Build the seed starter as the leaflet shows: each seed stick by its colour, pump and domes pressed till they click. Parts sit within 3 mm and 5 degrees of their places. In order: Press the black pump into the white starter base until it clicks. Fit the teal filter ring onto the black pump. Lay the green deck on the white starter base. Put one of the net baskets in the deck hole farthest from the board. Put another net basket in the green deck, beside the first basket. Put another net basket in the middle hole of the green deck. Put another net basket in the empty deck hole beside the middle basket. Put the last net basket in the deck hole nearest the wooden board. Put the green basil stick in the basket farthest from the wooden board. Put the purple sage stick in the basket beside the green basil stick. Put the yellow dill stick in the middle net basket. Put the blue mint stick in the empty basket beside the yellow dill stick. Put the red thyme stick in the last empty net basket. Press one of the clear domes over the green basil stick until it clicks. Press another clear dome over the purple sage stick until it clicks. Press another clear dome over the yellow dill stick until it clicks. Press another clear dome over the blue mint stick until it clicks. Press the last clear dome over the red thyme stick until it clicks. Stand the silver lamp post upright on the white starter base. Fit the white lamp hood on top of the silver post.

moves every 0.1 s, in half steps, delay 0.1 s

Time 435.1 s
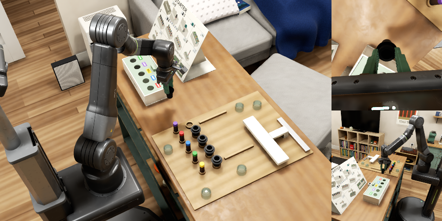C549 R479825569501600500456500410031e440700517

R444486581
R444486581
R444486581
R444486581
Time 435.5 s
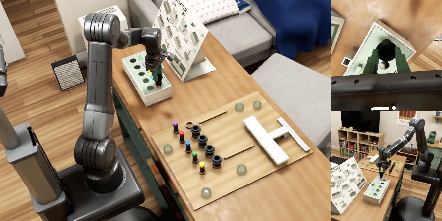C549 R467822588501600500456500410031e433703525

R444486581
R444486581
R444486581
R444486581
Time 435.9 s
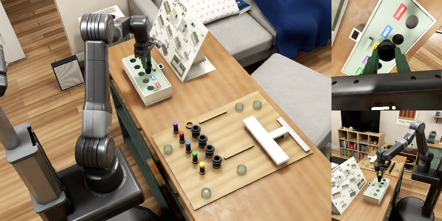C549 R454820607501600500456500410031e427709533

R444488581
R442488580
R444496578
R449510575
